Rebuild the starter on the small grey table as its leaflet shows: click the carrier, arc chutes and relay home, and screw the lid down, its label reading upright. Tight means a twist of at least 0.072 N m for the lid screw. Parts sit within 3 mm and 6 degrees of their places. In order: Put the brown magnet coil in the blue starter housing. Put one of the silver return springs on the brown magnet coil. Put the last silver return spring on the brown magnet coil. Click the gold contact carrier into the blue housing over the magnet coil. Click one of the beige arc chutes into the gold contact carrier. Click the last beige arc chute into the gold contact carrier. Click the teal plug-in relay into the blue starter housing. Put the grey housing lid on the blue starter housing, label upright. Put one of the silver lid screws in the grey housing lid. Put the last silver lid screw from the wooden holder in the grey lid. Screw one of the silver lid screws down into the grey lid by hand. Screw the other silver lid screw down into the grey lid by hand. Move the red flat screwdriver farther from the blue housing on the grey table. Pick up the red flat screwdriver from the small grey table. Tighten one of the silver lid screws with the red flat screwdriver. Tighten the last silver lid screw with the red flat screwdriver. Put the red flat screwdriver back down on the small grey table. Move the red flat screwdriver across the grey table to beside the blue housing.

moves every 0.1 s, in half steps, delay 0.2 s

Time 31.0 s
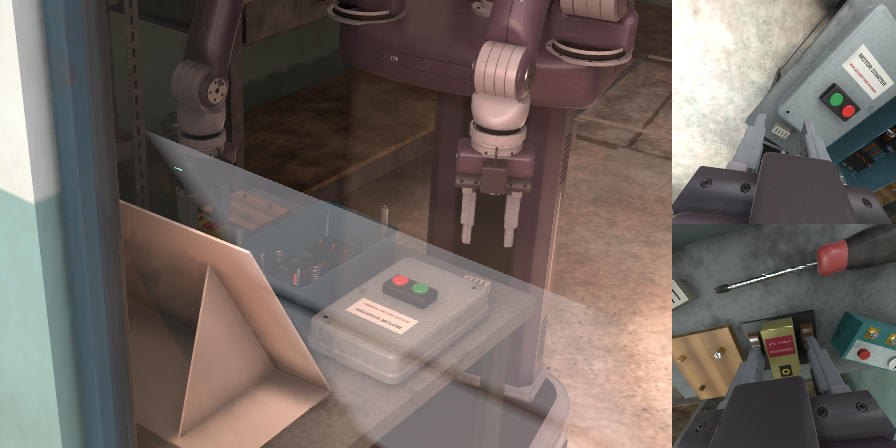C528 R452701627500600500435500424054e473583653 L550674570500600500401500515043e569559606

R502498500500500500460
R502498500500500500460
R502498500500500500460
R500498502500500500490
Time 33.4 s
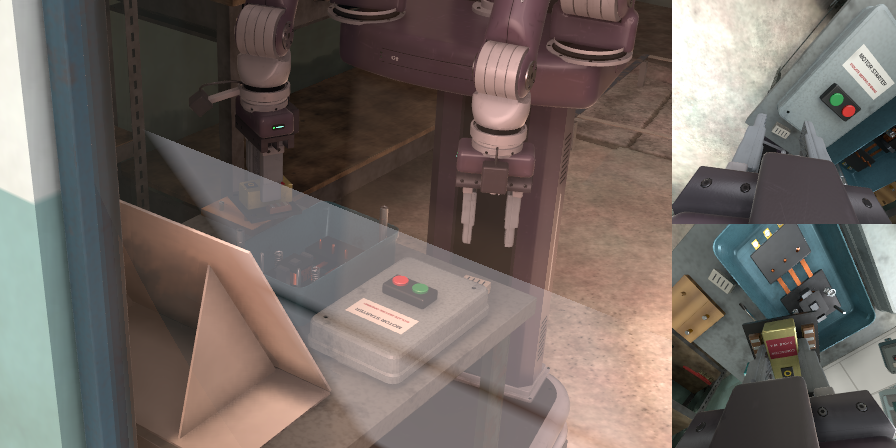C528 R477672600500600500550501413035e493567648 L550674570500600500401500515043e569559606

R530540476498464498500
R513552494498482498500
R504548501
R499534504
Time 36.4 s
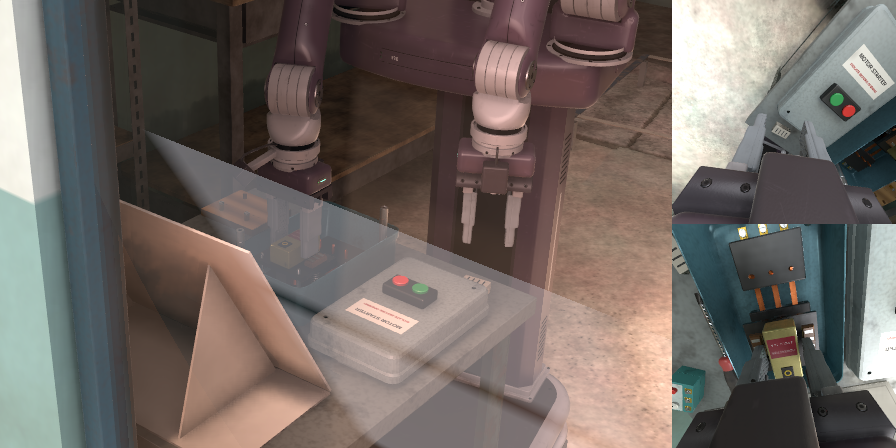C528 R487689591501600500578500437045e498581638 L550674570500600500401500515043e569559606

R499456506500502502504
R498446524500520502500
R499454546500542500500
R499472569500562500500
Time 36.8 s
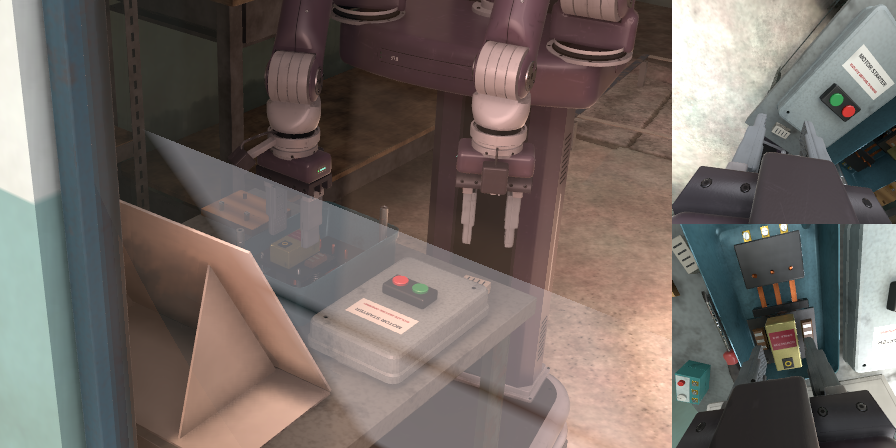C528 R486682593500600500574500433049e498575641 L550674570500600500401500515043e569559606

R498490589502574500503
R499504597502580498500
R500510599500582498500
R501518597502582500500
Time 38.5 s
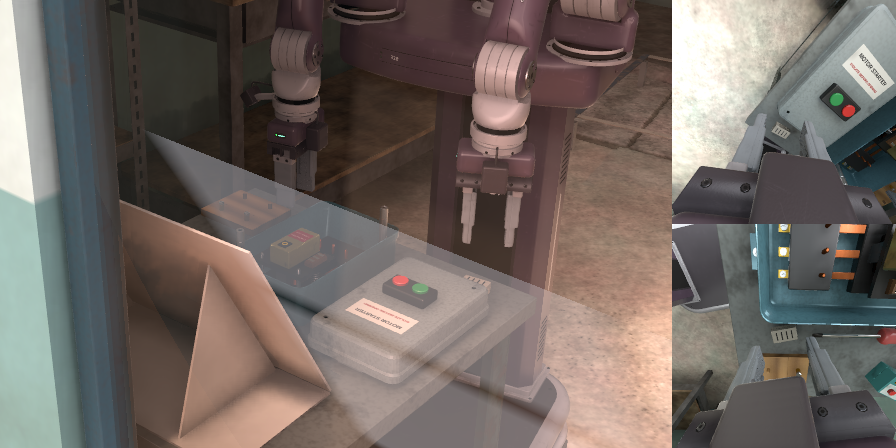C528 R486689633500600500455500411054e495567656 L550674570500600500401500515043e569559606

R500550500500498500500
R500548500
R500542502
R502526502e498526498 Le500502498
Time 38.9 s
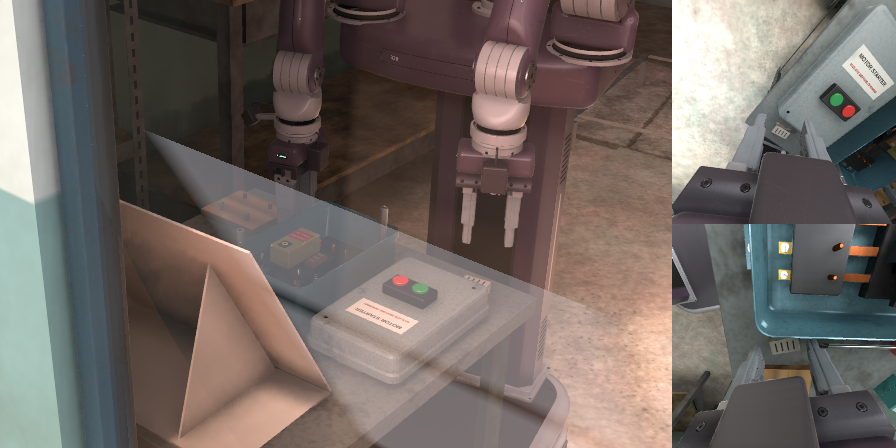C528 R486699633500600500456500410054e493575651 L550674570500600500401500515043e569559606

R502510502
hold
hold
R500498500500500500460
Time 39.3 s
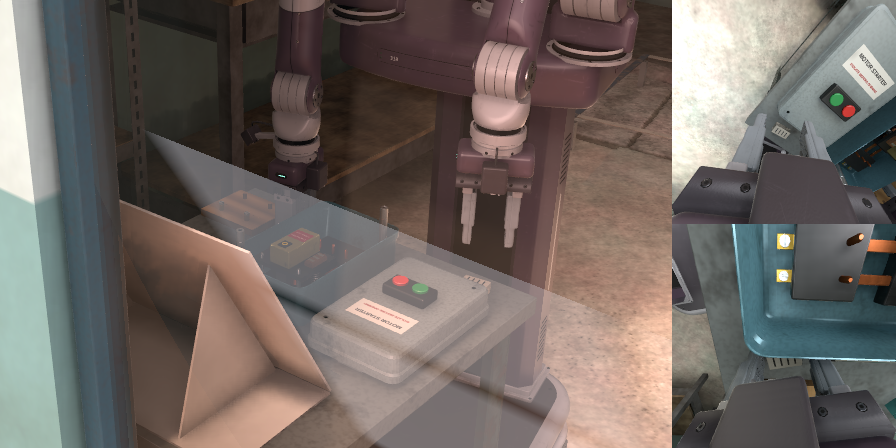C528 R486705633500600500456500410054e493580650 L550674570500600500401500515043e569559606

R500498500500500500460
R500498502500500500460
hold
hold
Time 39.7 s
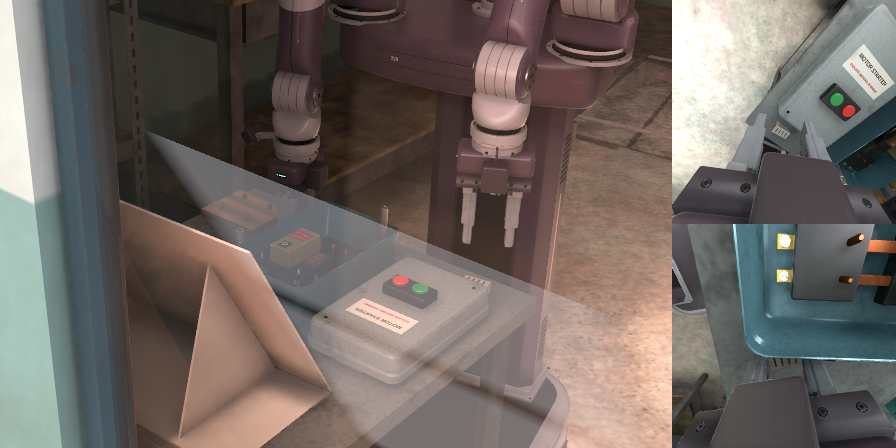C528 R486705633500600500456500410040e493580650 L550674570500600500401500515043e569559606

hold
R502472500
R502442498500502500500
R504408490500506500500
R505390479500510500500
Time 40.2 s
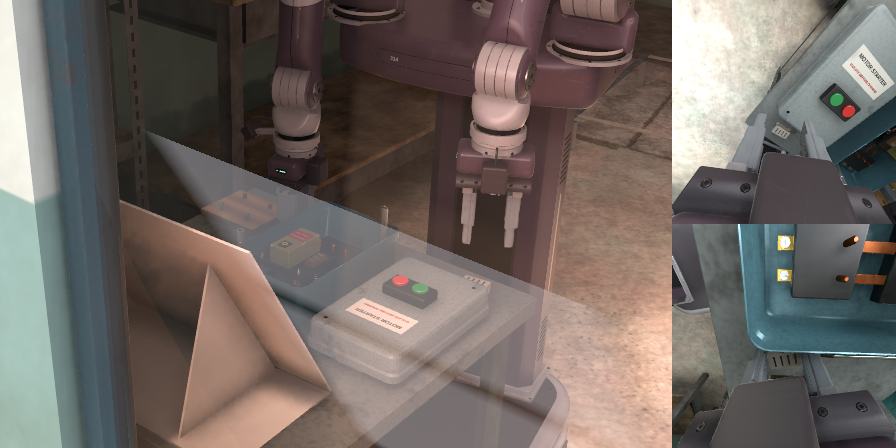C528 R486701633500600500456500410040e493579650 L550674570500600500401500515043e569559606

R508388451500512500500
R514404427502512500500
R517432404502512498500
R522458388500512498500
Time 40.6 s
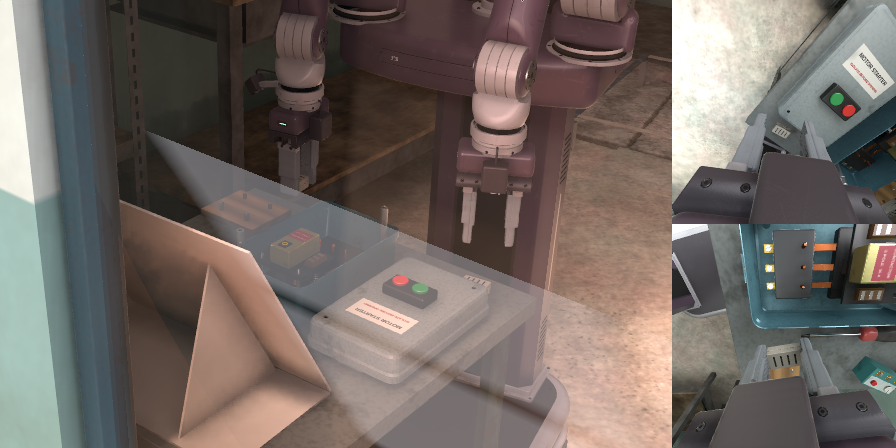C528 R487680626499600499450499414040e498563658 L550673571500600500401500515043e569559606

R527486381500512498500
R529508381498512500500
R525528393498512500500
R520540410496510499500
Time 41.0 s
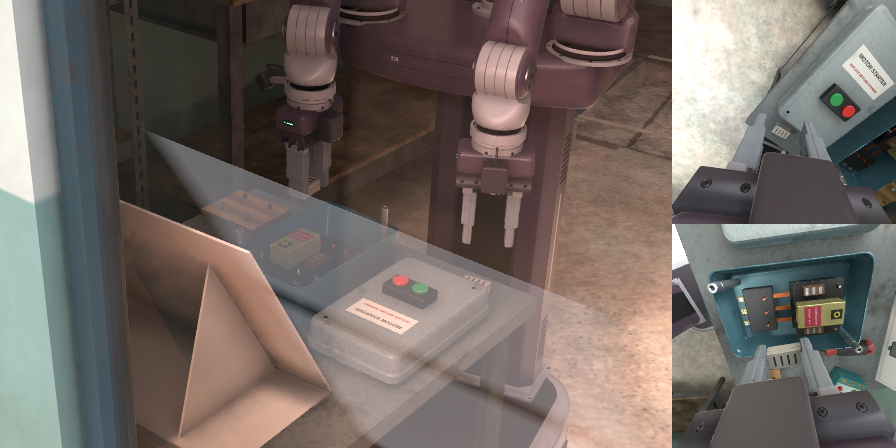C528 R492674603500600502442501418040e502564650 L550674570500600500401500515043e569559606

R511548445496506499500
R504552476
R499538494
R500520500
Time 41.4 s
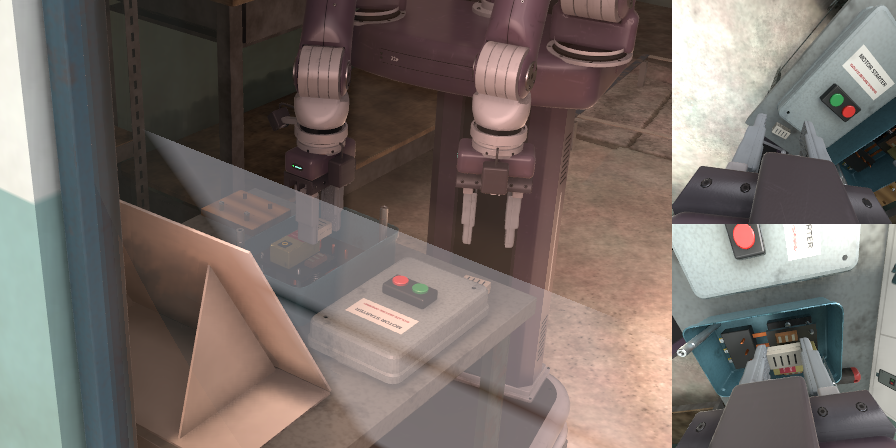C528 R495684587500600501438501422040e503579637 L550674570500600500401500515043e569559606

R500506502
hold
hold
hold
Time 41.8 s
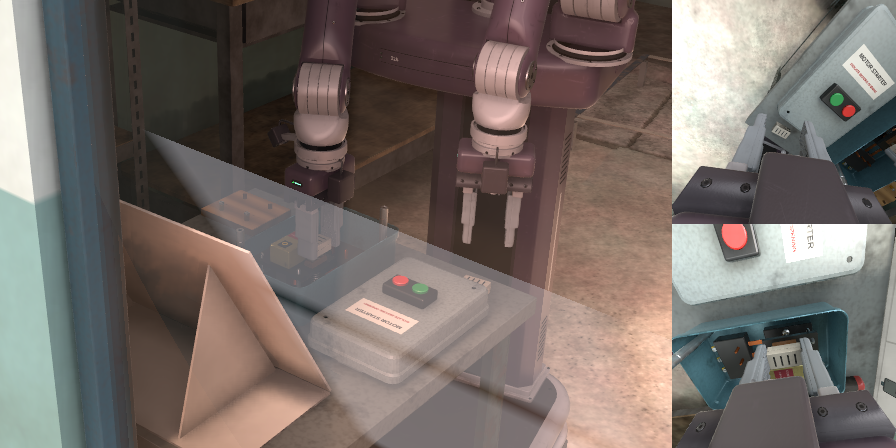C528 R495687587500600500438500422040e503581636 L550674570500600500401500515043e569559606

R500506502500502502500
R500512502
R500516502
R498514502500500500500
R499514504
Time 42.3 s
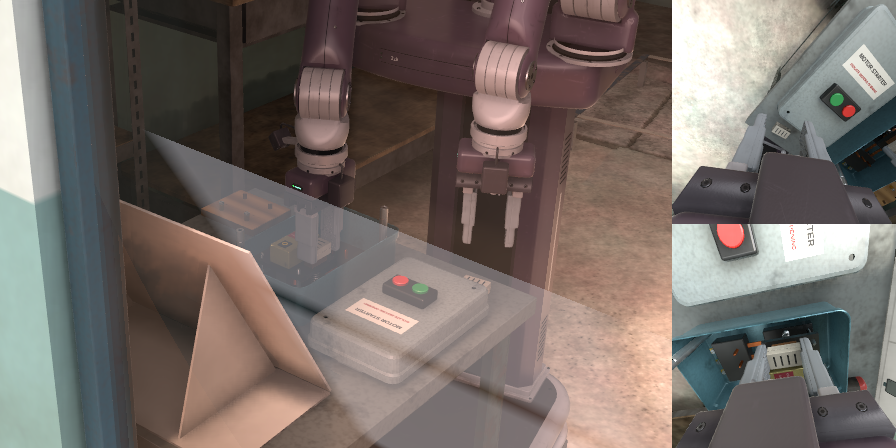C528 R495688587499600500437500422040e503582636 L550674570500600500401500515043e569559606

R500512502
R502512502
R502514502
hold
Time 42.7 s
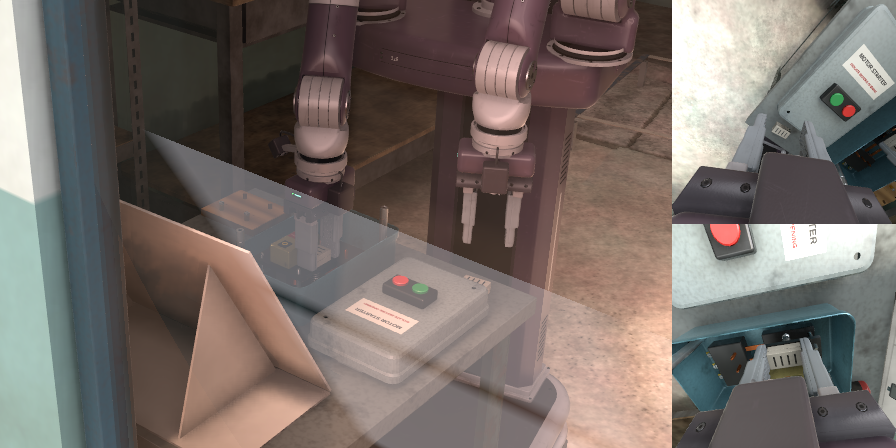C528 R495691587500600500437500422040e503584635 L550673571500600500401500515043e569559606

hold
hold
R500506502
R500500502500500500514
R502498502500500500508
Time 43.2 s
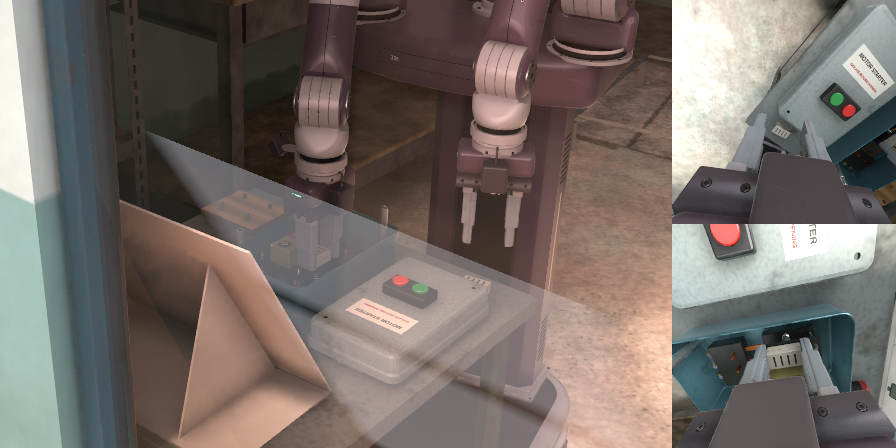C528 R495691587500600500437500422040e503584635 L550674571500600500401500515043e569559605

hold
hold
hold
hold
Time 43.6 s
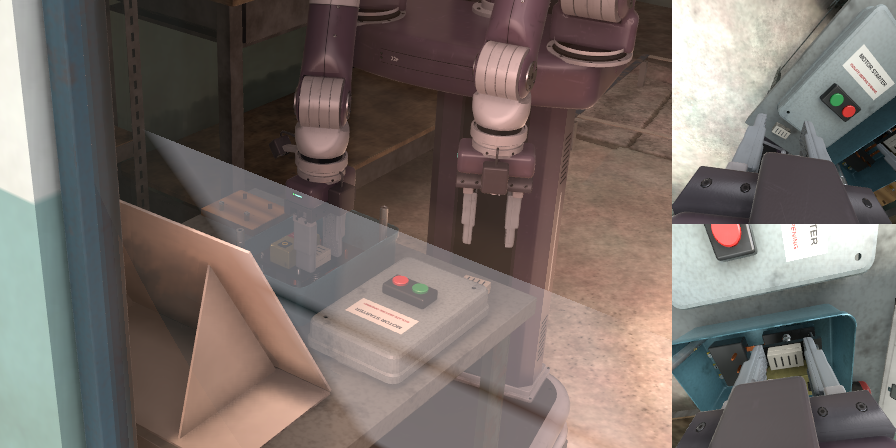C528 R495691587500600501437500422048e503584635 L550674570500600500401500515043e569559606

R499498504
hold
R500488502 L500502514500504500500
R500468502 L500506538500510500500
R495448503500502500500 L500520563500520500505
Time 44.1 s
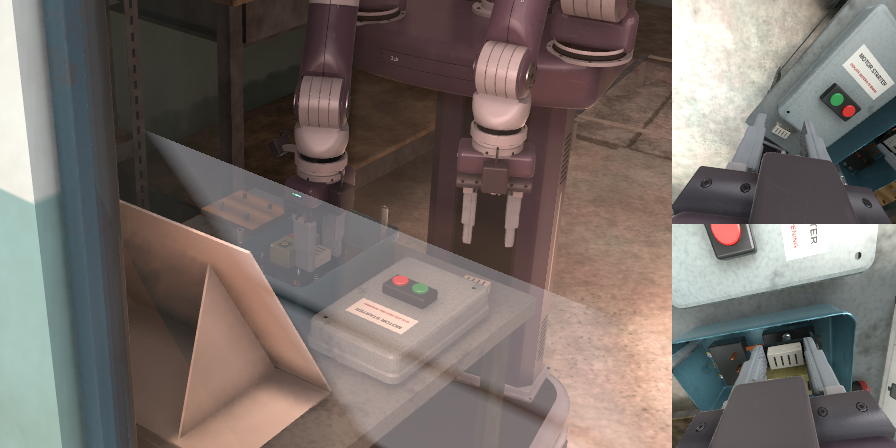C528 R495691587500600501437500422048e503584635 L550674571500600500401500515043e569559606

R488434510500506500500 L501542581500530500500
R468436525500512500500 L501566581500536500500
R438450545500522500500 L500582567500536500500
R416466560500528500500 L499580546500532500500
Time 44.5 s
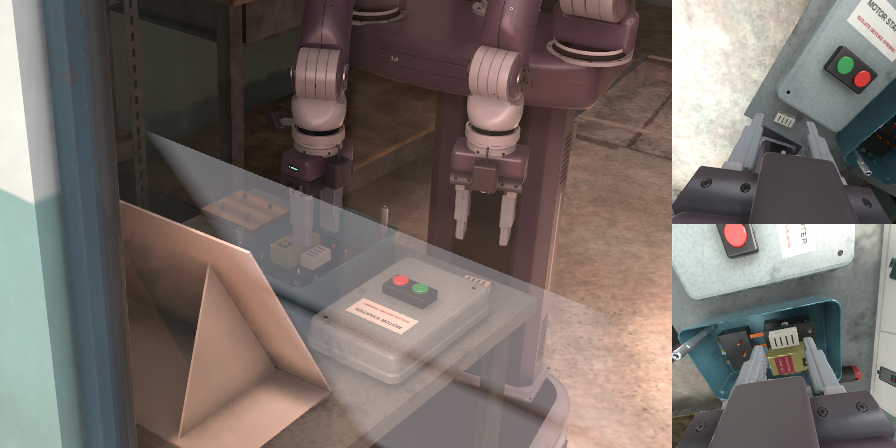C528 R493680588499600500435500424048e503577638 L550680584500600500405500531048e567558608

R406480568502530500500 L500562524500524502500
R404486570502530500500 L500538510500514502500
R404490570502532500500 L501520504500508500503
R400492569500532500500 L500508502
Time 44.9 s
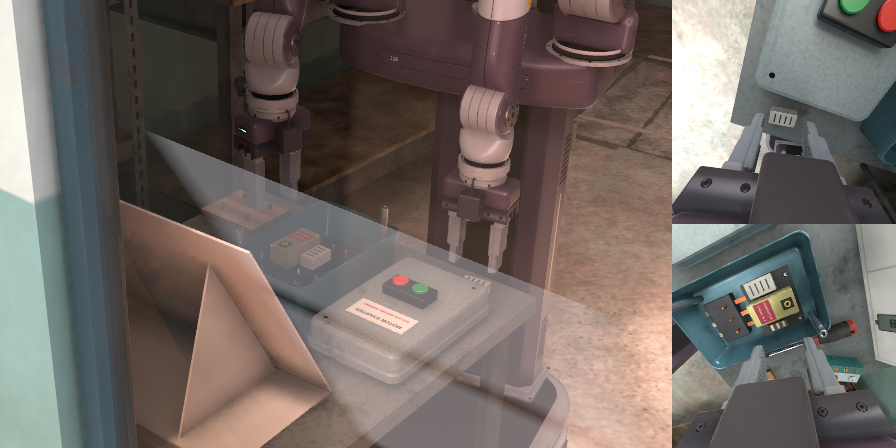C528 R476674600500600500422500438048e495568646 L550695592500600500413500550048e560569605

R398496571500530500500 L502502502498500500495
R397498573502530502500
R401498573502532502500
R408498568502530502500 L500498500
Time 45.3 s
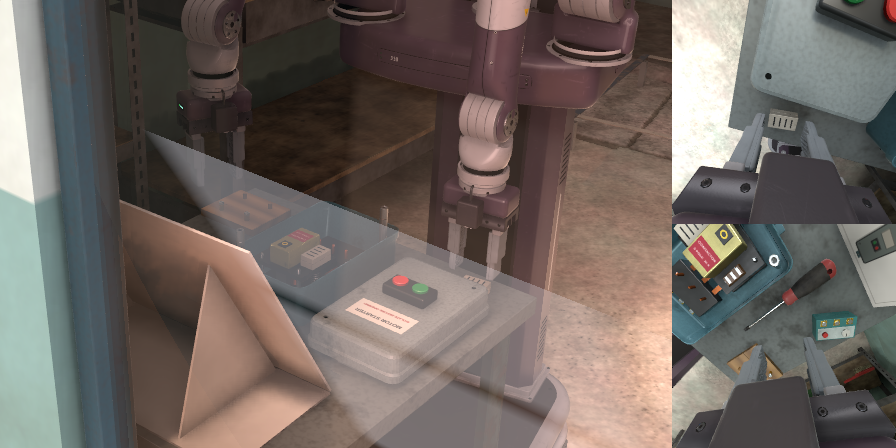C528 R455672614501600499410500457048e484566654 L550697592500600500414500551046e559571604

R418498560502526500500
R438498545502520502500
R465498527500512502500
R483500516
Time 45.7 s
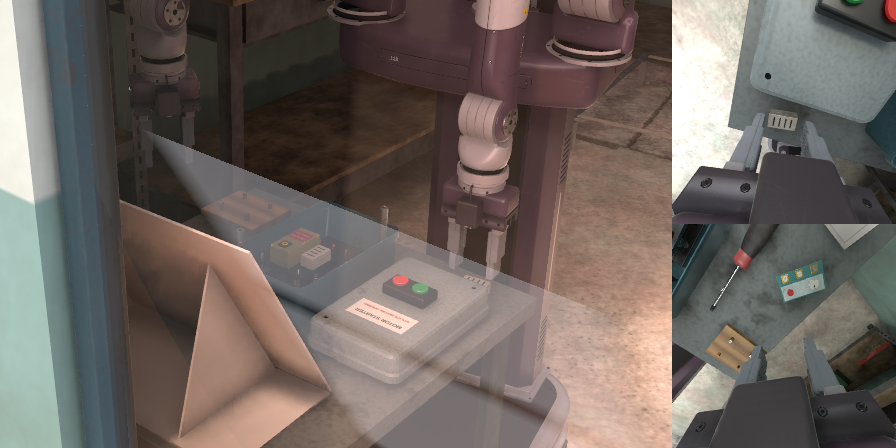C528 R436672628501600500403501477048e472566663 L550697592500600500414500551046e559571604

R490498511502502500500
R493498507502502500500
hold
hold
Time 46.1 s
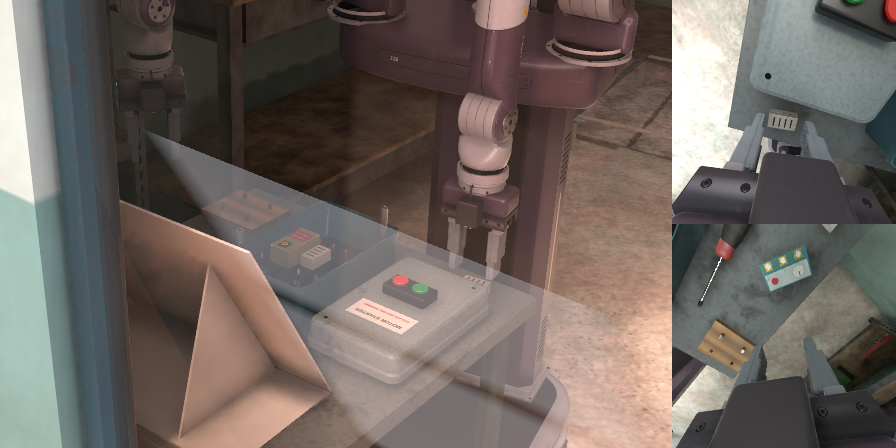C528 R433672630501600500402501479048e471567664 L550697592500600500414500551046e559571604

hold
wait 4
R504498501
hold
hold
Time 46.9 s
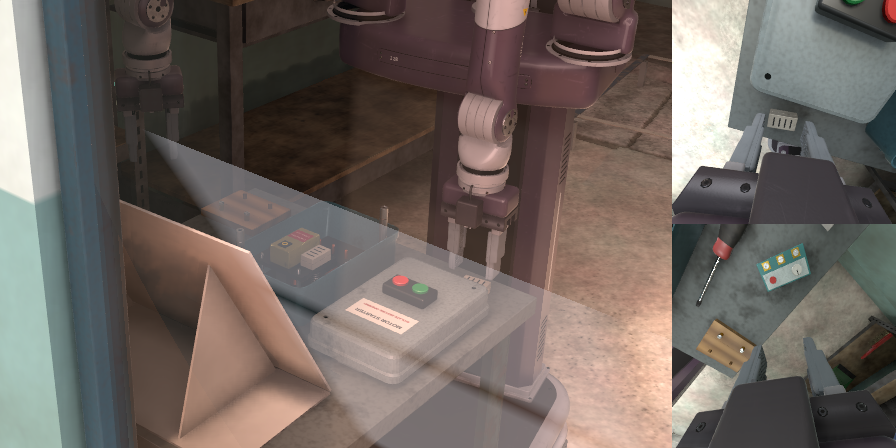C528 R433672630500600500402500480048e470567664 L550697592500600500414500551046e559571604

hold
L504512503
L506528503
L506534503
L504530501
